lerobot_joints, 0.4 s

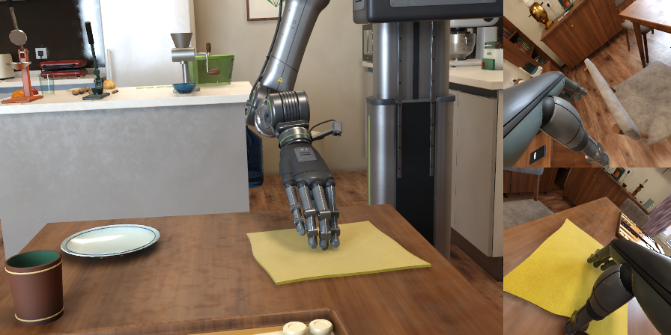R joints -1 21 104 24 -61 -5, 543 -367 19, 7 1 -100, 99 15 7, 114, tips 18 -13 147, 25 124 148, 5 125 149, -15 125 145, -33 123 122. L joints 31 12 95 9 -89 10, 728 266 197, 0 0 -100, -100 0 0, 114, tips 18 13 147, 25 -124 148, 5 -124 149, -15 -125 145, -33 -123 122. Torso joints 825. Camera 1608 -524 368, -98 4 -21, 5 100 -4
{"right_j1.pos": -1.5, "right_j2.pos": 20.7, "right_j3.pos": 103.9, "right_j4.pos": 24.5, "right_j5.pos": -60.7, "right_j6.pos": -4.6, "right_grip.pos": 100, "right_thumb_x.pos": 18.1, "right_thumb_y.pos": -12.6, "right_thumb_z.pos": 147.0, "right_index_x.pos": 25.1, "right_index_y.pos": 124.1, "right_index_z.pos": 148.4, "right_middle_x.pos": 4.7, "right_middle_y.pos": 124.7, "right_middle_z.pos": 149.1, "right_ring_x.pos": -14.9, "right_ring_y.pos": 125.1, "right_ring_z.pos": 144.7, "right_little_x.pos": -33.4, "right_little_y.pos": 123.0, "right_little_z.pos": 122.4, "left_j1.pos": 31.4, "left_j2.pos": 12.4, "left_j3.pos": 95.4, "left_j4.pos": 8.9, "left_j5.pos": -88.6, "left_j6.pos": 9.7, "left_grip.pos": 100, "left_thumb_x.pos": 17.9, "left_thumb_y.pos": 12.6, "left_thumb_z.pos": 147.0, "left_index_x.pos": 25.1, "left_index_y.pos": -124.1, "left_index_z.pos": 148.4, "left_middle_x.pos": 4.7, "left_middle_y.pos": -124.5, "left_middle_z.pos": 149.1, "left_ring_x.pos": -14.9, "left_ring_y.pos": -125.3, "left_ring_z.pos": 144.7, "left_little_x.pos": -33.4, "left_little_y.pos": -123.0, "left_little_z.pos": 122.4, "t1.pos": 825.1}

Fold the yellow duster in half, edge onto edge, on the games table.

{"right_j1.pos": -3.7, "right_j2.pos": 20.9, "right_j3.pos": 104.9, "right_j4.pos": 24.7, "right_j5.pos": -55.4, "right_j6.pos": -5.4, "right_grip.pos": 92, "right_thumb_x.pos": 18.1, "right_thumb_y.pos": -3.6, "right_thumb_z.pos": 148.0, "right_index_x.pos": 25.1, "right_index_y.pos": 119.1, "right_index_z.pos": 149.4, "right_middle_x.pos": 4.7, "right_middle_y.pos": 119.7, "right_middle_z.pos": 149.1, "right_ring_x.pos": -14.9, "right_ring_y.pos": 120.1, "right_ring_z.pos": 144.7, "right_little_x.pos": -33.4, "right_little_y.pos": 120.0, "right_little_z.pos": 124.4, "left_j1.pos": 31.4, "left_j2.pos": 12.4, "left_j3.pos": 95.4, "left_j4.pos": 8.8, "left_j5.pos": -88.6, "left_j6.pos": 9.7, "left_grip.pos": 100, "left_thumb_x.pos": 17.9, "left_thumb_y.pos": 12.6, "left_thumb_z.pos": 147.0, "left_index_x.pos": 25.1, "left_index_y.pos": -124.1, "left_index_z.pos": 148.4, "left_middle_x.pos": 4.7, "left_middle_y.pos": -124.5, "left_middle_z.pos": 149.1, "left_ring_x.pos": -14.9, "left_ring_y.pos": -125.3, "left_ring_z.pos": 144.7, "left_little_x.pos": -33.4, "left_little_y.pos": -123.0, "left_little_z.pos": 122.4, "t1.pos": 825.0}
